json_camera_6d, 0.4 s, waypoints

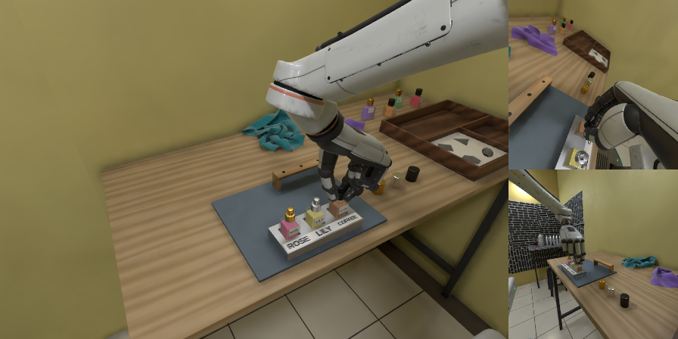R 190 48 649, 3 81 58, 93 -23 28, 9, tips 21 48 176, 34 81 178, 9 76 177, -14 58 82, -30 58 74. Camera 513, -3 -82 -58
{"arm": {"position": [0.190, 0.048, 0.649], "rotation": [-0.362, -0.534, 0.764, 0.932, -0.230, 0.281], "gripper": 0.009, "thumb": [0.021, 0.048, 0.176], "index": [0.034, 0.081, 0.178], "middle": [0.009, 0.076, 0.177], "ring": [-0.014, 0.058, 0.082], "little": [-0.030, 0.058, 0.074]}}

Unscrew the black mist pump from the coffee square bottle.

{"arm": {"position": [0.190, 0.047, 0.648], "rotation": [-0.591, -0.457, 0.665, 0.806, -0.354, 0.473], "gripper": 0.000, "thumb": [0.023, 0.065, 0.171], "index": [0.032, 0.070, 0.174], "middle": [0.008, 0.068, 0.173], "ring": [-0.015, 0.060, 0.079], "little": [-0.030, 0.058, 0.073]}}
